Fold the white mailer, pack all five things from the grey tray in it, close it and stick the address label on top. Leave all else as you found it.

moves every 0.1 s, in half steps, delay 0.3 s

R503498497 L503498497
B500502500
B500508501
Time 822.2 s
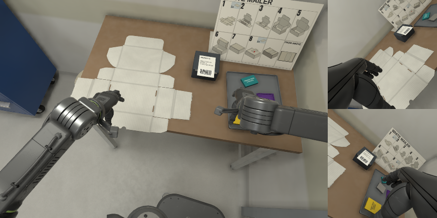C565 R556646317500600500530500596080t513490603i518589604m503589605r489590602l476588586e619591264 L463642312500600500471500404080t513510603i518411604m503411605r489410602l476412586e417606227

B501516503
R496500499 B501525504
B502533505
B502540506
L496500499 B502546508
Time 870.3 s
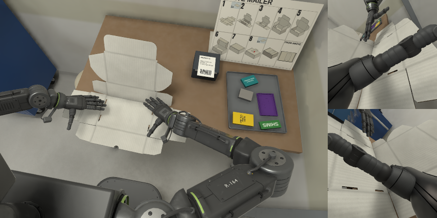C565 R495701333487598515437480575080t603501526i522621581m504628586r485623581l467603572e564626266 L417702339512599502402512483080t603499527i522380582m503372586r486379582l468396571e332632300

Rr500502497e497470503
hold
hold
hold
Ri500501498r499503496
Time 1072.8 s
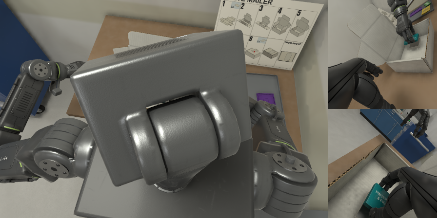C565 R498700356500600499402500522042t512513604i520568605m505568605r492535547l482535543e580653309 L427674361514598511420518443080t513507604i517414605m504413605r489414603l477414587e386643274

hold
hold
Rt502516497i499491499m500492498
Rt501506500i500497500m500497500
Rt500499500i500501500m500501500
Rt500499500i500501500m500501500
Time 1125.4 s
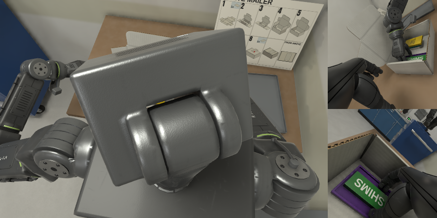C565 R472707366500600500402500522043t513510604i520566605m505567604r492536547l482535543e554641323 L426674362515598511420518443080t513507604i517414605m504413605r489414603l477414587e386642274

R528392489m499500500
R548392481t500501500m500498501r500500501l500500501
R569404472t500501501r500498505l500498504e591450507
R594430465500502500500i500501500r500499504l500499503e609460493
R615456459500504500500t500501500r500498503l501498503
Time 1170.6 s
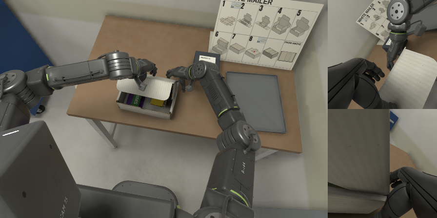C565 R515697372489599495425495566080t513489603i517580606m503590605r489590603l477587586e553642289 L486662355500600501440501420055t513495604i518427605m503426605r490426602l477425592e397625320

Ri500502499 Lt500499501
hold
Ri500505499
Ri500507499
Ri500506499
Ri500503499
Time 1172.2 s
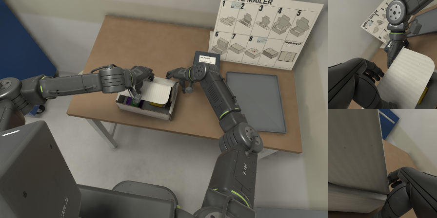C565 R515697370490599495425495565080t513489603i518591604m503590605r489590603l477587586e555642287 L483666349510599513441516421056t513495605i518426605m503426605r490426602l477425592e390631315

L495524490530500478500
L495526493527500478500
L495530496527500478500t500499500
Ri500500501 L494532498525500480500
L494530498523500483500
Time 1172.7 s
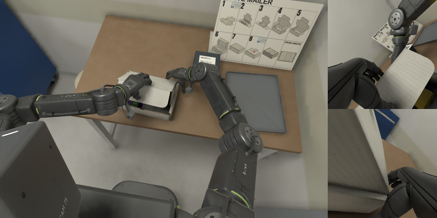C565 R515697370490599495425495565080t512489603i518590604m503590605r489590603l477587586e555642287 L482671348525591533445541427057t512496604i518426605m503426605r490426602l477425592e383640307

Ri500498501 L496528499519500487500e493532468
L499526502515500489500i500500501e497526476
L499524504512500492500
L500518503t499499500
Ri501498501 L500510503i500502500
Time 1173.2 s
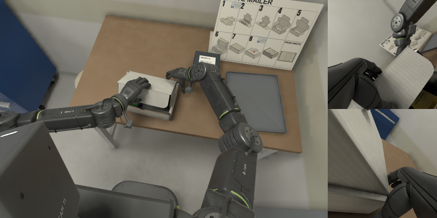C565 R514697370490599495425495565080t512489603i517590604m503590605r489590603l477587586e555642287 L481676348534582546451557434057t513495604i518425605m503426605r490426602l477425592e380648299

hold
L502502501501500498500
Lt498499500i500502500
hold
Li500502500
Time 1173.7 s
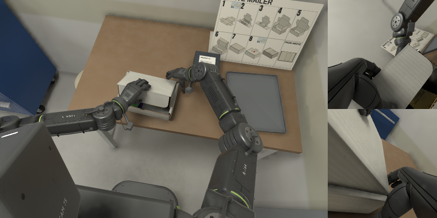C565 R514697370490599495425495565080t512489603i517590604m503590605r489590603l477587586e555642287 L481678349536580548452560436057t513495604i518426606m503426605r490426602l477425592e380650298

Ri501497501 L502508501499500502500
L502518504496502505500
L505524507488502511500
L506526508479502519500
L505520507477502517500t499498500
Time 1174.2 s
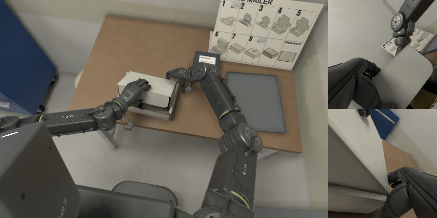C565 R514697370490599495425495565080t512489603i518589604m503590605r489590603l477587586e555642287 L481679349536580547452560436057t513496604i518426605m503426605r490426602l477425592e381650298

L502512504484500513500i500503499
Ri501499500 Lt499496500i500504500
Li500505500
Lt498495500m500501500
Ri501500500 Lt498494500
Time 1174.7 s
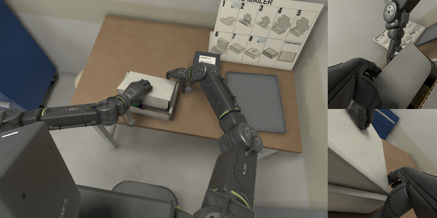C565 R515697370490599495425495565080t512489603i518588604m503590605r489590603l477587586e555642287 L482683350529588538447548430060t513497604i518424605m503426605r490426602l477425592e383647302

Ri501499500 Lt498494501i500506501
Ri501498501 Lt498493501
Ri501497501 Li500507501
Ri501496501 Lt499496500i500506500
Ri501495501 Lt500492500m500503500r500505500l500505500
Lt500493500m500502500
Ri500495502
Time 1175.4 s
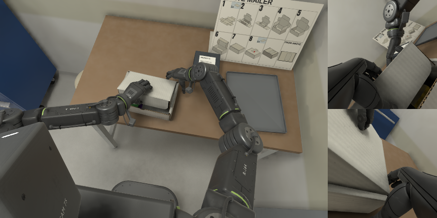C565 R514697370490599495425495565080t512489603i518587605m503590605r489590603l477587586e555642287 L482683350529588537447547430059t513497605i518425605m503426605r490426602l477425592e383647302

Ri500496501
Ri500495501
hold
Ri501497501
Ri501496501
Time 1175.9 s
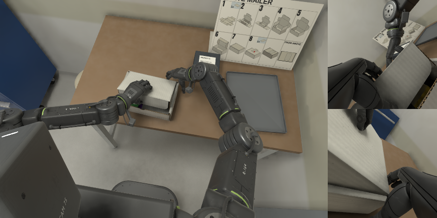C565 R514697370490599495425495566080t513489603i517581606m503590605r489590603l477587586e555642287 L482683350529588537447547430057t513496605i518426605m503427605r490431602l477430592e383647302

Ri501496501
hold
Lt499494500
hold
Ri501498500
hold
Ri501498501
Ri501498501
Ri501497501
hold
Ri501497500
Ri501498500
hold
Ri501498501
hold
Ri501498501
Ri501498500
Ri501498500 L501504498493500508500t499497500i500502500
Ri501499500 L503508500483500514500t500501500i500499500m500499500
Ri501499500 L506512500473500522500r500499500l500499500
L506512500467500527500t500501500i500499500m500498500r500498500l500498500e531456547
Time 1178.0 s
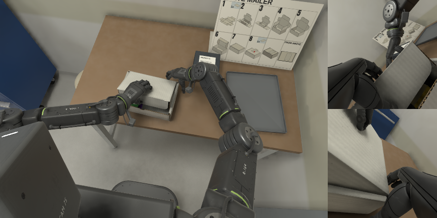C565 R514697370490599495425495566080t513489603i517581606m503590605r489590603l477587586e555642287 L482683350529588537447547429057t513496605i518425605m503427605r490431602l477430592e383646303

Ri501498501 L504510498465500528500r500498500e535452548
Ri501497501 L503510497465502528500
Ri501498501 L502512494467502527500t498496500
Ri501499500 L501512493469502524500t498495501
L502514491475500520500t498495501m500502501
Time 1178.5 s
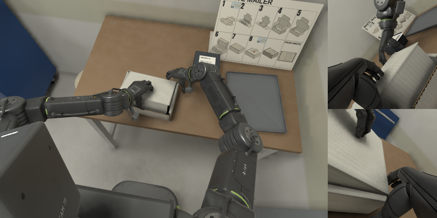C565 R514697370490599495425495566080t513489603i517581606m503590605r489590603l477587586e555642287 L482686349513598517441522422066t514502604i518424605m503423605r490429602l477428592e388639311

L502514491476500519500
L501508493489500509500
L497500495505500497500t500499500
Ri500505499 L495494496523500483500m501503500
Ri499508498 L493488499532500475500t501501500
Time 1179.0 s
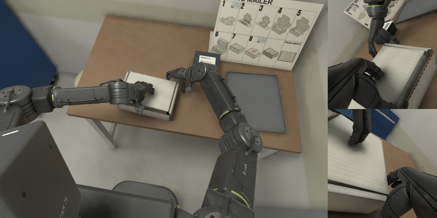C565 R515697370490599495424495565080t513489603i518580606m503590605r489590603l477587586e555642287 L482688347500600499439499420060t512496605i518424605m503424605r490429602l477428592e394635315

L493484502536500470500i500499501m500499500r500495500l500498500
Ri500504499 L495482503536500470500m500497500r500494500l500496500
L497482503539500470500t500501499
L497482503539500470500l500498499
L499486502531500476500l500498499e479530466
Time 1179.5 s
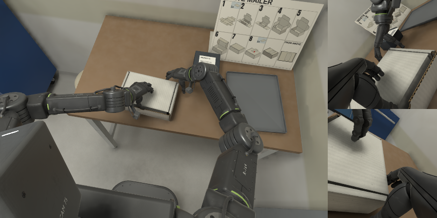C565 R514697370490599495424495565080t513489603i518589604m503590605r489590603l477587586e555642287 L482686348515597519441524423061t513497605i518423605m503425605r490425602l477425592e387640309

L498490499519500484500
Ll500500501
hold
Li500501500l500499500
Ll500498499
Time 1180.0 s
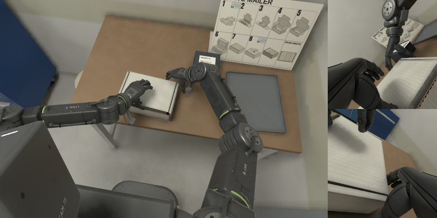C565 R514697370490599495424495565080t513489603i518589604m503590605r489590603l477587586e555642287 L482684349528589536446546429062t513498604i518423606m503423605r490423602l477422591e383646303

hold
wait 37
R500488500 L497490497489500509500t500496500i500502500m500503500r500504500l499503500
R502478501 L495480496479500519500t500490500i500508500m500509500r500509500l499509500
R504468501 L494474492468500525500t500487500i500511500m500512500r500512500l499510500
R507466504 L494472489464500530500t500488500i500511500m500512500r500512500l500507499
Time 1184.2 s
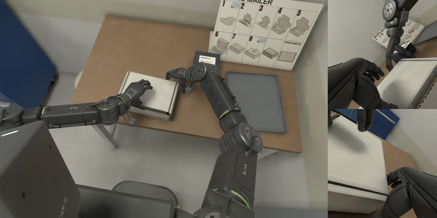C565 R514697370490599495424495565080t513489603i518589604m503590605r489590603l477587586e555642287 L482684350528589536447546429061t513498604i518424606m503423605r490423602l478425591e383645304

R511464502 L491472492461500530500t500490500i500511500m500512500r500512500l500508499
R514460502500502500500 L485470495463502531500t500491500i500513500m500512500r500512500l500511500
R523446498502506501500 L472466502468506525500t500491500i500512500m500511500r500510500l500510500
R532432493502512501500e543472487 L461460509475510520500t500492500i500507500m500506500r500505500l500505500
R540426487504524501500 L450460518485514511500t500497500i500504500m500503500r500503500l500502500e469444508
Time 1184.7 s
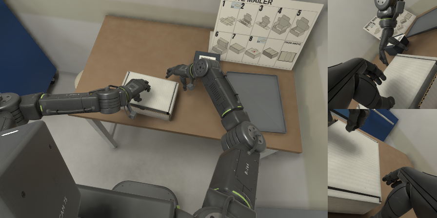C565 R516691371490599495424495565080t512489603i518589604m503590605r489590603l477587586e557640288 L480679348512598515441519421028t513481604i518440606m504441606r490441602l477440592e387634312

R544430485507534498500 L447464525493520505500t500497500l500501500
R543440487510542498500 L448472529500524500500t500496499i500504499m500502499
R540452487510544498500 L454480532501524498500t500498500i500500499m500501500
R537462487508546499500 L459484533503524497500
R536468486508546499500 L459486533503524497500
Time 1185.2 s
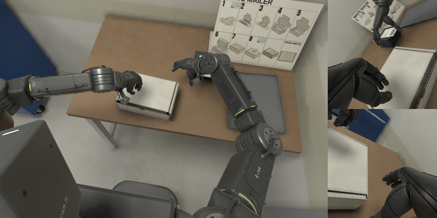C565 R523678370490599500435493576080t513489603i518589604m503590605r489590603l477587586e569635282 L471672351501600501433502426011t513473605i518450606m504449606r490449602l477447592e381624314

R534472485510546498500 L459486533504524495500
R533474486511546499500 L460486531504522495500
R532476488511546499500 L464490530502522494500
R530478486511546499500 L465494531502522494500
R530480486510546498500 L467496532502524494500
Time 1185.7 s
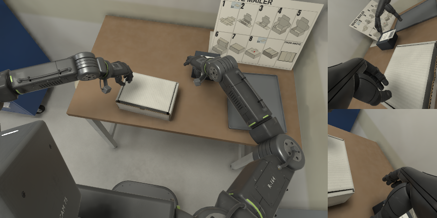C565 R531671368493599510463488592080t513489603i518589604m503590605r489590603l477587586e576633274 L462669358504600502421504439009t513471605i518450605m504450606r490449602l477448592e374619311

R530478486510546498500 L466496534505524494500
R531478485510546498500 L466496534505524494500
R533478483510546498500 L463496534505524494500
R533480483510546498500 L464498535504526493500
R533482486510544498500 L466498537505524491500
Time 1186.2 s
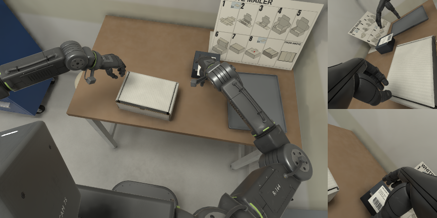C565 R538666366498598519495481598080t513489603i518589604m503590605r489590603l477588586e579635269 L455668365508600503412509453009t513471605i518450605m504450606r490449602l477448592e371619310

R523488491508532499500 L475498526504518493500
hold
R503498497501506498500
R500498497
R500498497
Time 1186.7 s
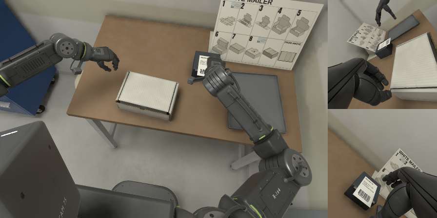C565 R544663364505597525523474594080t513489603i518589604m503590605r489590603l477588586e579637268 L449668372514599504406515468009t513471605i518450605m504450606r490449602l477448592e372621309

hold
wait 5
Ri499500500m500494500r500499500
Ri497500500m500472495r500482500l500494503
Ri496500500m501453477r501458490l502470505
Ri496500500m502458464r502448465l505449488
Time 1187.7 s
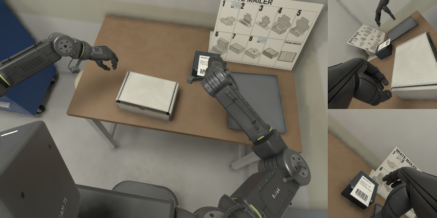C565 R545663364506597525524474594080t513489603i518589604m503589605r489590603l477588586e578637268 L448667372514599505406515469009t513471605i518450605m504450606r490449602l477448592e372621309

Rm503478468r501466458l505455464
Rm502494481r501488467l500479462
Rm500498494
Rm500500496r501500495l501501493
Rr501500498l501500497
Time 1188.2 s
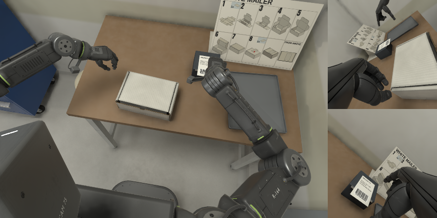C565 R545663364506597525524474594061t513489603i513589604m505537569r491534565l481531565e578637268 L448667372514599505406515469009t513471605i518450605m504450606r490449602l477448592e372621309

Rl501500498
Rr500500499
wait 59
R500520497514498496500t500507501i500493501
R500540497526496494500t500512501i500488501
R500558494539494491500t500515501i500485501e499538455
R500562494543494490500t500513500i500486500
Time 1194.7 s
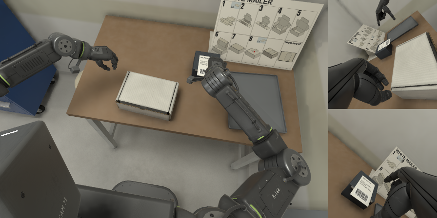C565 R545663364506597525524474594060t513490603i513589604m505537563r492534555l482533550e578638267 L448667372514599505406515469009t513471605i518450605m504450606r490449602l477448592e372621309

R501562493545494491500t500513500i500487500
R501562496545494491500t500513500i500489500
R501560498545494491500t500511499i500491499m500500499r500500499l500500499
R503560503545496491500t500498500i500499500r499500500l501500500
R505560510546498489500t500501500i500499500r500500501e440572472
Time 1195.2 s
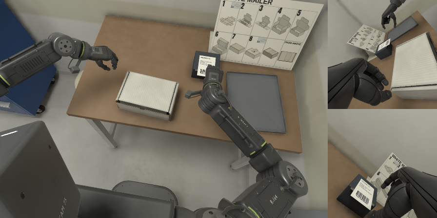C565 R545674364511586550519449584028t513511604i513566605m505537563r492534555l482533550e577647257 L448667372514599505406515469009t513471605i518450605m504450606r490449602l477448592e372621309

R507564519546500489500t501508499i501491499r500501500
R505566534543500490500t502524494i503477493m500500498r500500498l500500498
R503564542539500491500t500502500i500499500m500500501r500500499l499500500
R500546543529500494500t499492502i498510503r500500501l500500501
R501524538i498514504l500500501
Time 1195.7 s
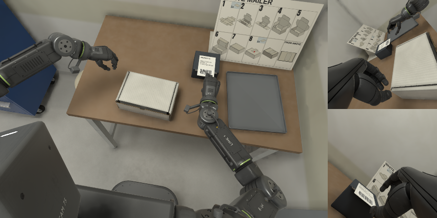C565 R546686368514565575513424563012t513521604i514555604m505537562r492534555l483533550e565661252 L448667372514599505406515469009t513471605i518450605m504450606r490449602l477448592e372621309

R505506534510500498500
R508498531
R510498532503500500500
R509498529
R506498521
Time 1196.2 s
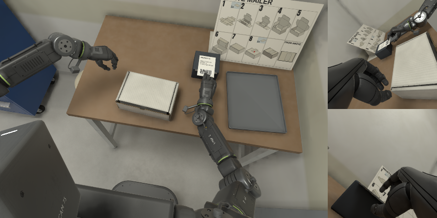C565 R547693376516551585510414550018t512518605i513561606m505537563r492534556l482533550e556663261 L448667372514599505406515469009t513471605i518450605m504450606r490449602l477448592e372621309

R504498511
hold
R501498498
hold
hold
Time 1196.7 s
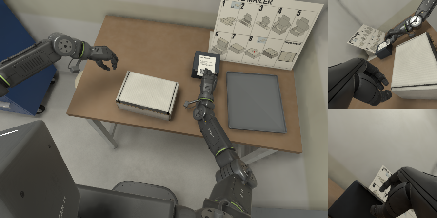C565 R548693382516550585510414549019t512518605i513561606m505537563r492534556l482533550e555662265 L448667372514599505406515469009t513471605i518450605m504450606r490449602l477448592e372621309

Rt500507500i500493500
hold
Rt500506500i500493500
Rt500505500i500493500
Rt500505500i501493500
Rt500505500i501492500
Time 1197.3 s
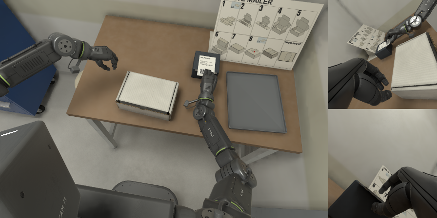C565 R548693382516550585510414549009t513524605i513554606m505537563r492534556l482533550e555662265 L448667372514599505406515469009t513471605i518450605m504450606r490449602l477448592e372621309

Rt500506500i501493499
Rt500506500i501494499
Rt500506499i500497499
Rt501504498i501494498
Rt501510496i502487495m500500498r500500498l500500499 L501500498
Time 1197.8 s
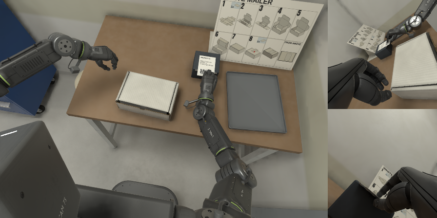C565 R548693381516550585510414549000t513531605i514546606m505537563r492534556l482533550e555662265 L448667372514599505406515469009t513471605i518450605m504450606r490449602l477448592e372621309

Rt501516493i503482492m500500497l501500498
Rt502519492i504481491r500500497
Rt502517493m500500497l501501498
Rt501515494r500500498l501500498
R498498490m500500497r500500498l500500498
